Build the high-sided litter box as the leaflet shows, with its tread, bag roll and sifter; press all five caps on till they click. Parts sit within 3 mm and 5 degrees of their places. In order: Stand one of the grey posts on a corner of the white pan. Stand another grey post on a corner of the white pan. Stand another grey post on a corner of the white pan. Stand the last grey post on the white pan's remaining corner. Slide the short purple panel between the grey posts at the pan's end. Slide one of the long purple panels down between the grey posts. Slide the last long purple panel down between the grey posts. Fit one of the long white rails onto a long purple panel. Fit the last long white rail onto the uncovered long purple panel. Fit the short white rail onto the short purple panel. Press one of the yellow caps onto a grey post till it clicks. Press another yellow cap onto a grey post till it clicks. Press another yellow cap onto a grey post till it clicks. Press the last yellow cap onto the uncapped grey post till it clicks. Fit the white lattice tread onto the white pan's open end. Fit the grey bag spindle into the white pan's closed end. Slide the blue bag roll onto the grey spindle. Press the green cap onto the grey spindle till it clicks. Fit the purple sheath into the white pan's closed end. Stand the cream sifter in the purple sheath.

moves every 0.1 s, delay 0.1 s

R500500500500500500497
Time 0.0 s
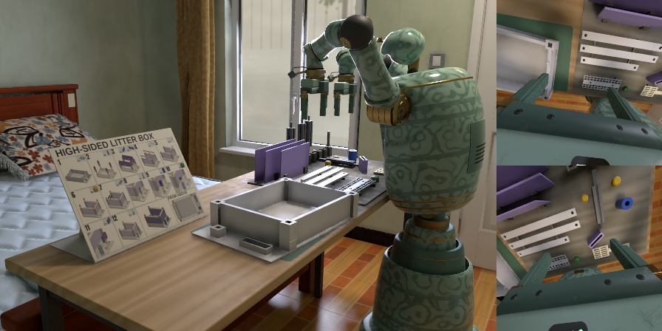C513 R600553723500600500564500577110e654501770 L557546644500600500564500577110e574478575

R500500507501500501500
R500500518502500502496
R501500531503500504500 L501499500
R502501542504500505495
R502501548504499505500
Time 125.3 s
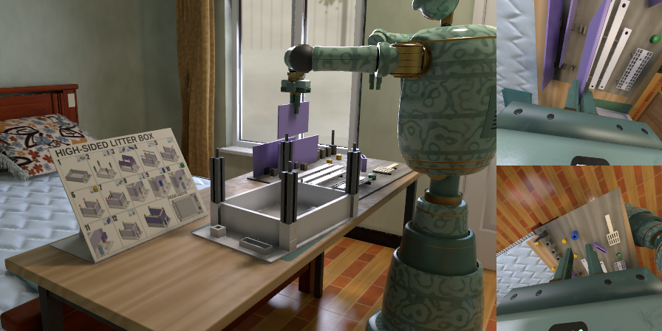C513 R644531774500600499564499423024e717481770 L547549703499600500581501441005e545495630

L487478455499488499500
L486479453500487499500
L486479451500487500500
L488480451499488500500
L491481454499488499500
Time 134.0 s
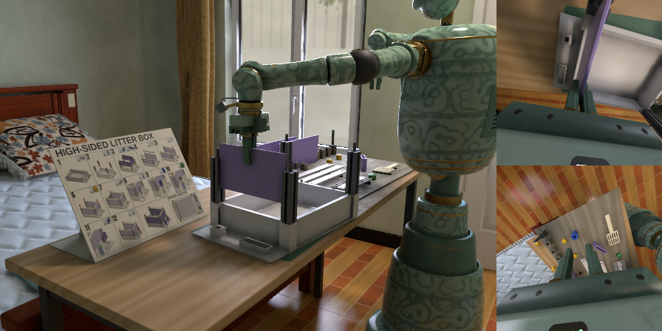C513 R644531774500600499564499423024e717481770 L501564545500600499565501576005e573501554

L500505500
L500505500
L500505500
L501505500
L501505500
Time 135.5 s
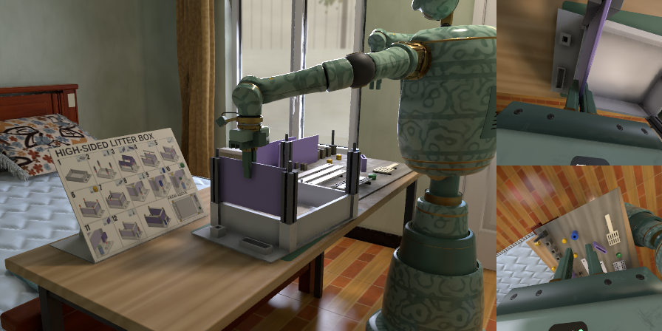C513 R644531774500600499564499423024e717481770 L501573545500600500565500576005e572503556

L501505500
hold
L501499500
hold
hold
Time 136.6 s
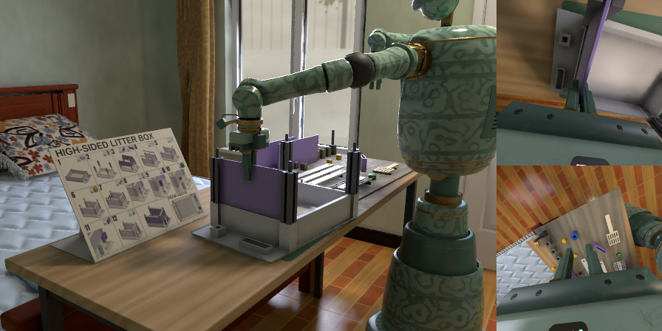C513 R644531774500600499564499423024e717481770 L501575545500600500565500576016e571504556

hold
hold
hold
L501487499
L501474499
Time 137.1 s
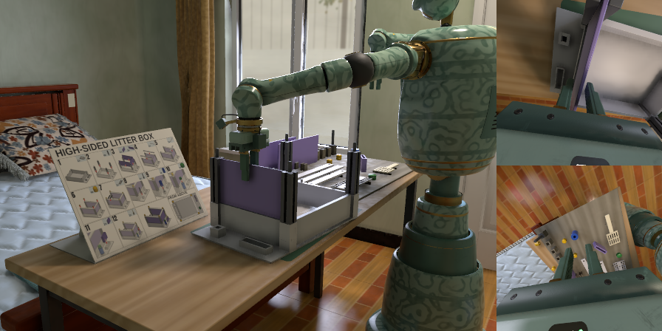C513 R644531774500600499564499423024e717481770 L501574545501600500565500576024e571503556

L502463499
L502455500
L504457506500501500500
L505464515500503500500
L507476527500506500500
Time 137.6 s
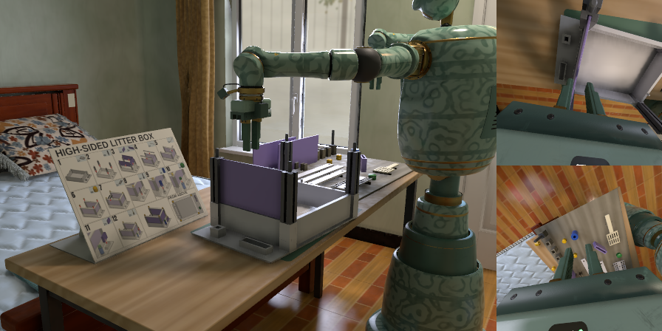C513 R644531774500600499564499423024e717481770 L502555546500600500566500575024e575500553

L509488537500509499500e508501495
L513494544500511499500
L516496547501512499500
L518497548501513499500
L516497549501513499500
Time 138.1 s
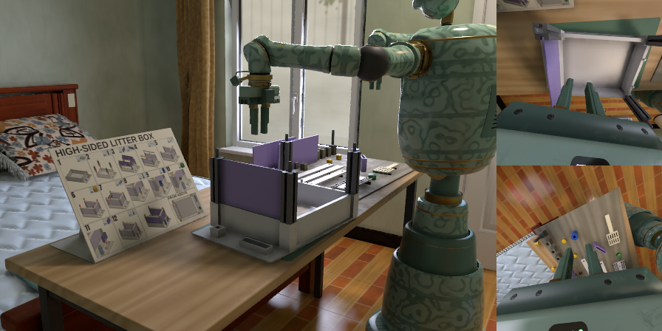C513 R644531774500600499564499423024e717481770 L509547569500600499579501561024e579499550

L514499549501512499500e494501504
L512501548501512499500
L512499549501512500500
L513497549500512500500
L513497548500512499500
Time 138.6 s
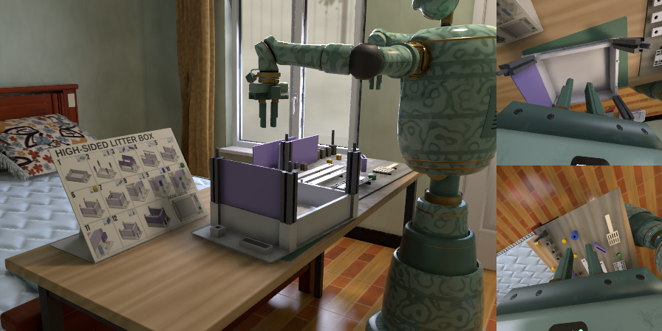C513 R644531774500600499564499423024e717481770 L516547595500600499591501541024e576498552

L513498548501512499500
L514498548501512499500
L515496549501513500500
L515496549500512500500
L515497547500512500500
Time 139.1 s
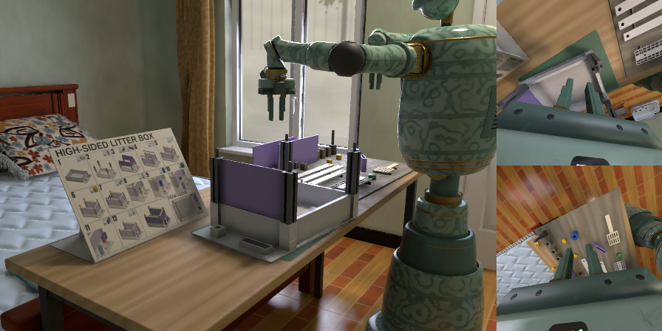C513 R644531774500600499564499423024e717481770 L524545622500600499598500519024e566496561

L516497547501512500500
L517497546501512499500
L517499547500512499500
L514500547500511500500
L512504548501511500500e481498538
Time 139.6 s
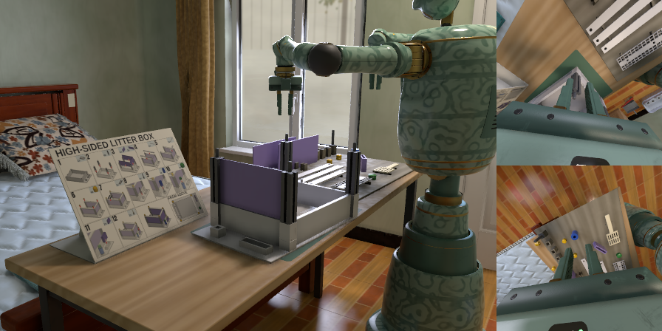C513 R644531774500600499564499423024e717481770 L533544648501600499600499496024e554497577

L511508549501511500500
L511510549501511500500
L513511548501511500500
L513511547501510500500
L511510546500510500500
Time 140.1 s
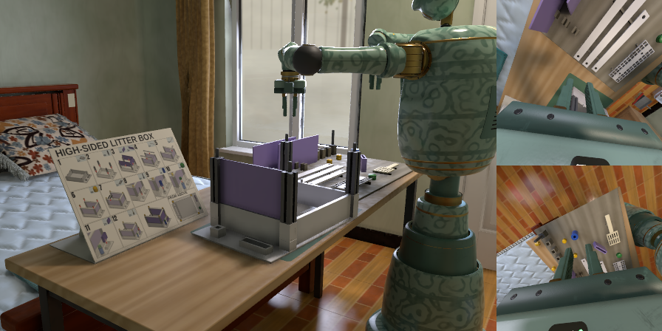C513 R644531774500600499564499423024e717481770 L540549675501600499597499476024e545497601

L511509545501510500500
L511509545501511501500
L511509545501511501500
L512509546501510500500
L511510547501510500500
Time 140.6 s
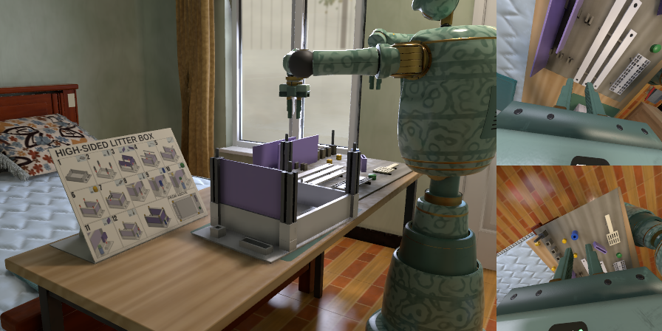C513 R644531774500600499564499423024e717481770 L546555700501600499590499457024e544500626

L509511546501511501500
L509513545501510501500
L511514544501510500500
L508518540501509500500
L505523533501507501500
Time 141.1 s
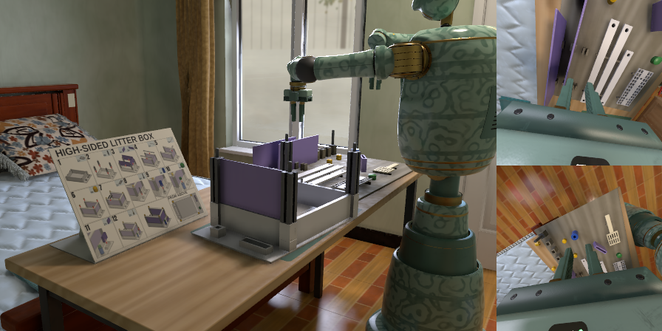C513 R644531774500600499564499423024e717481770 L552562725501600499580498440024e553506651

L502529523501504501500
L499532513
L497529507
L497521504
L498512502
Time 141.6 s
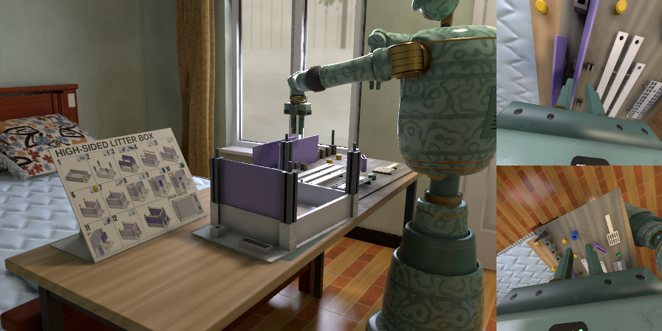C513 R644531774500600499564499423024e717481770 L553576735501600499577498436024e562514664

hold
hold
hold
hold
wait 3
L501507500
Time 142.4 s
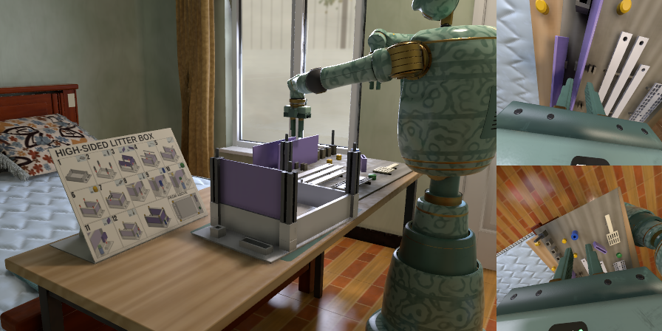C513 R644531774500600499564499423024e717481770 L553579735500600499577499436024e563516665

L502516502500501500503
L502520503501501501500
L502520503501501501489
L501520501
L500518500
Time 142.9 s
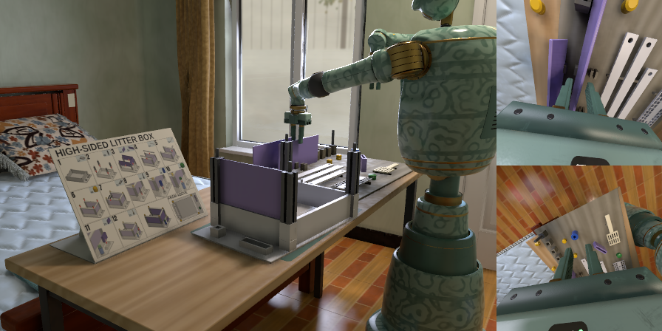C513 R644531774500600499564499423024e717481770 L553587737500600500576500435015e566520666

L500511500
hold
hold
hold
L500500499500500500484
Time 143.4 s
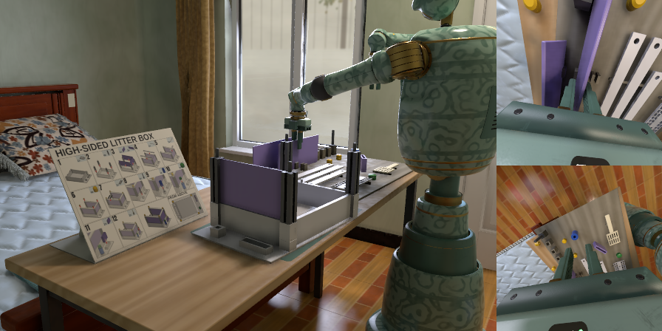C513 R644531774500600499564499423024e717481770 L554592737500600500576500435016e568522667

hold
hold
hold
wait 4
L500487500
L500474500
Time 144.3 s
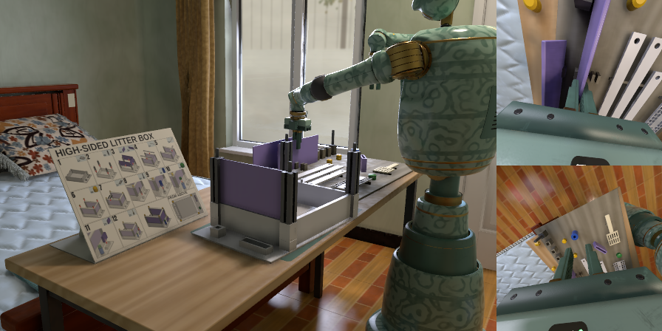C513 R644531774500600499564499423024e717481770 L553592737499600500576500435005e568522667

L500461499
L500453497
L500449496e486473492
L501449495e488471493
L501448493
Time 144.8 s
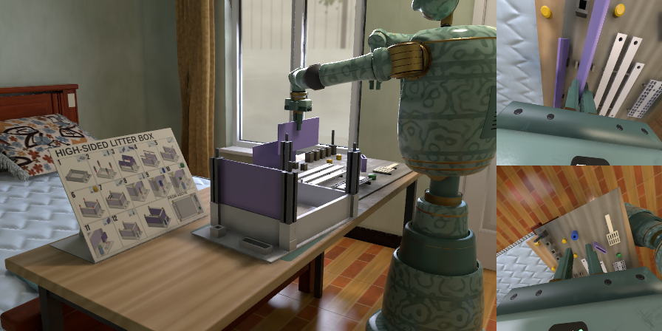C513 R644531774500600499564499423024e717481770 L553569736499600500576501435005e562512664

L501447491
L500450489
L498455485
L493465476
L488473467
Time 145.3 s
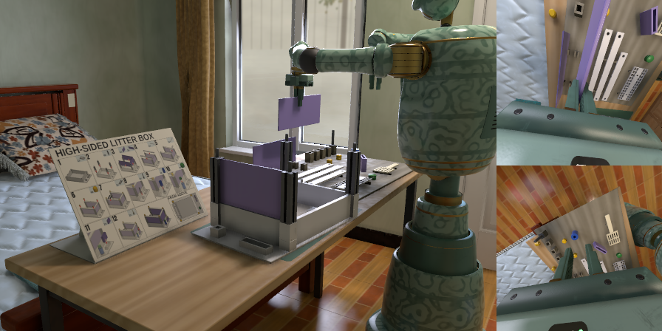C513 R644531774500600499564499423024e717481770 L553544729499600500576501435005e556498658

L484481461
L482486458
L482487455
L482487454
L482488455
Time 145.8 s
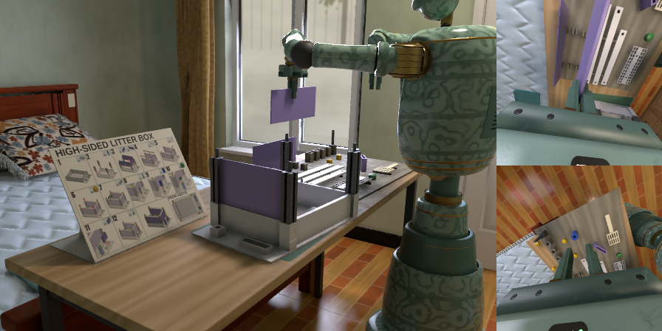C513 R644531774500600499564499423024e717481770 L544535707499600500576501435005e547493638

L482488455
L483490455
L484490455
L483490454
L482489454
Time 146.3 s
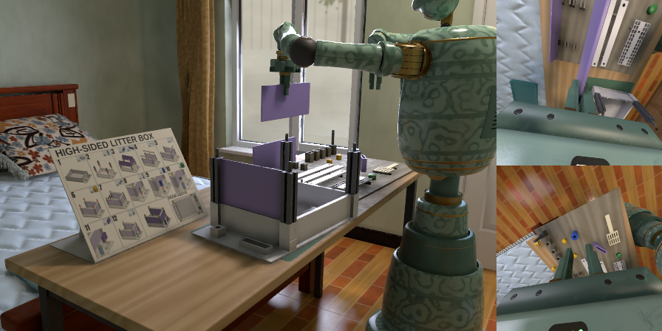C513 R644531774500600499564499423024e717481770 L534530683499600500576501435005e544491615

L482489454
L482489454
L483491453
L484493452500500500500
L486495452
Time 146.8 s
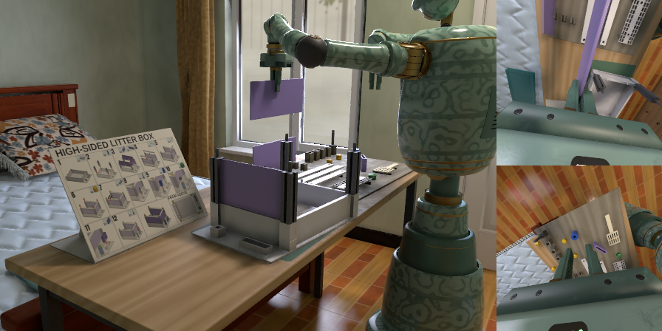C513 R644531774500600499564499423024e717481770 L524525658500600500576500435005e547491594

L487496450
L488498450
L489500451
L488501451
L487501451
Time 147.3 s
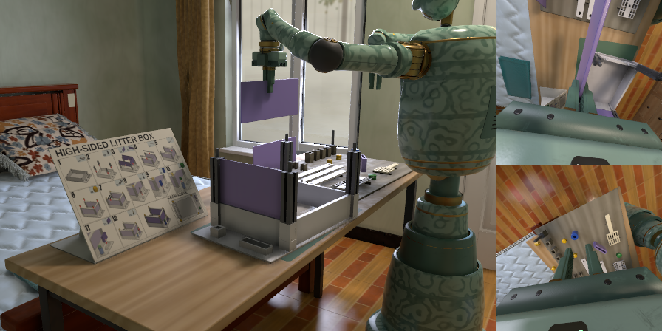C513 R644531774500600499564499423024e717481770 L517524634500600500576501435005e554494576

L487502452
L487502453500501500500
L487502454
L487502457
L487508463
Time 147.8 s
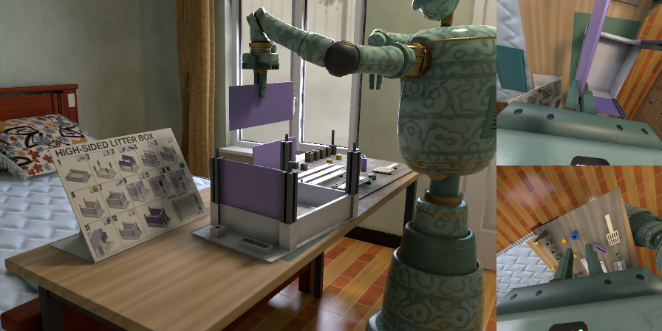C513 R644531774500600499564499423024e717481770 L509526605500600501575500434005e563496564

L487513471
L488514480
L491512488
L495507494
hold
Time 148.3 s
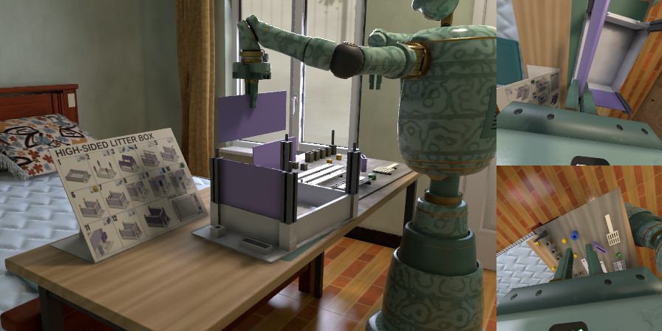C513 R644531774500600499564499423024e717481770 L502533593500600500575500434005e565497562

hold
hold
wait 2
L501499501
hold
L501499501
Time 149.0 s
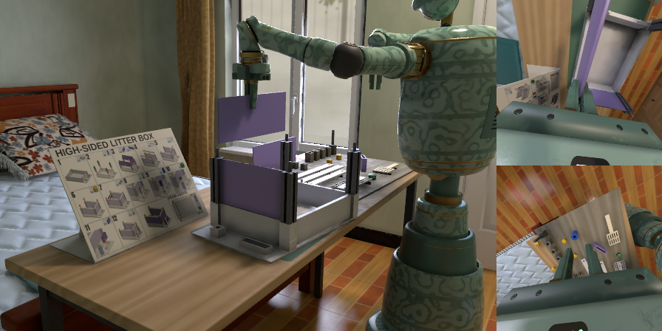C513 R644531774500600499564499423024e717481770 L502533593500600500575500434005e565497562

hold
hold
L501504498
L502510496
L503512497500499500500e503505496
L502511499e502506497
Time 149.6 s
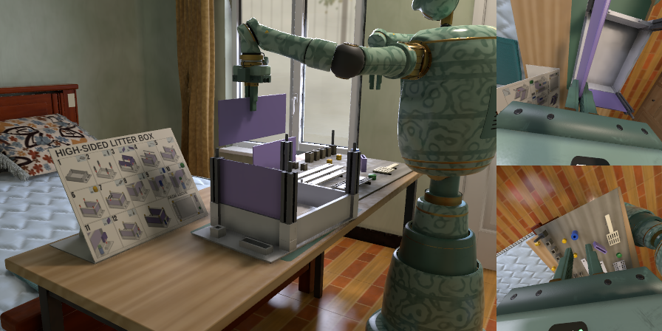C513 R644531774500600499564499423024e717481770 L503535592500600500575500434005e566498561

L501511499
L500510499
hold
L501501500
hold
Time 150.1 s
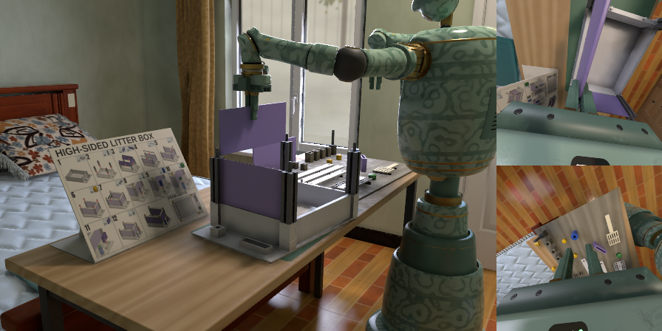C513 R644531774500600499564499423024e717482770 L503541592500600500576500435005e567499560

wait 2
L500499500
L500499501
L500499501499500500500
L500499500
hold
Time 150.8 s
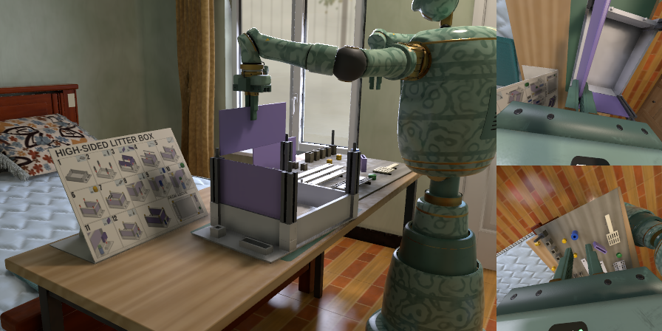C513 R644531774500600499564499423024e717482770 L503541592500600499576500435005e567499560

L501500499
L501501500
L501502500
L501503500
L500504500
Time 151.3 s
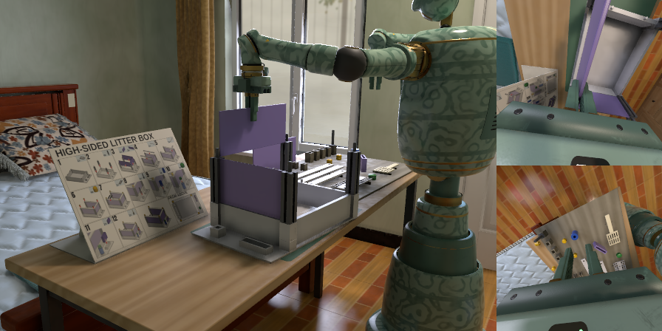C513 R644531774500600499564499423024e717482770 L503542592500600499576500435005e567499560

L500504500
L501504500
L502504500
L501504500
L500504499
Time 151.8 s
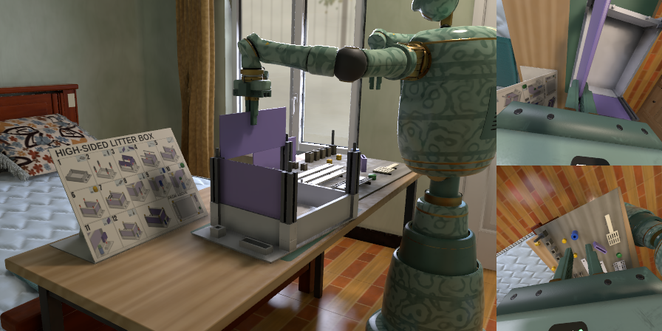C513 R644531774500600499564499423024e717482770 L503545592500600499576500435005e567500560

L500505499
L501506499
L501506499
L500504500
L500504500
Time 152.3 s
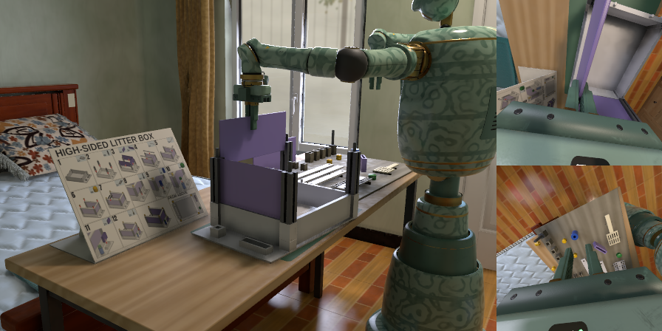C513 R644531774500600499564499423024e717482770 L503548592500600499576500434005e568500559

L501504500
L501504500
L501504500
L501505500
L501505499
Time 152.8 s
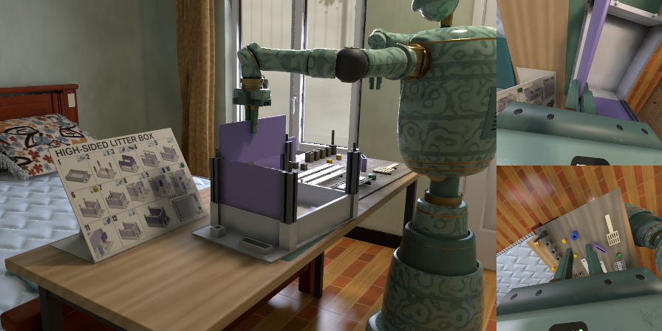C513 R644531774500600499564499423024e717482770 L503552592500600499576500435005e568500559

L502505499
L502504500
L501504500
L500504500
L500505500
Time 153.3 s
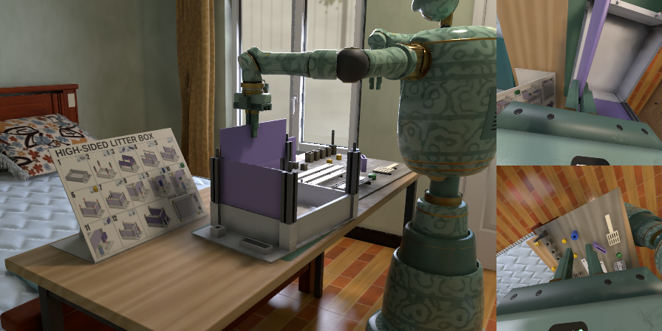C513 R644531774500600499564499423024e717482770 L503554592500600499576500435005e568500559

L501505500
L501505499
L501504500
L500504501
L500504501
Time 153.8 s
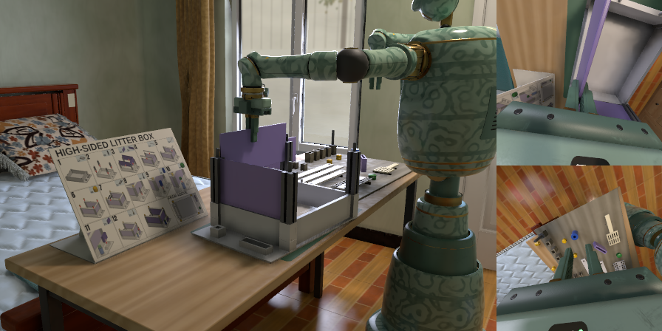C513 R644531774500600499564499423024e717482770 L503558592500600499576500435005e568500559

L501504500
L501504499
L501504499
L501505500
L501505500
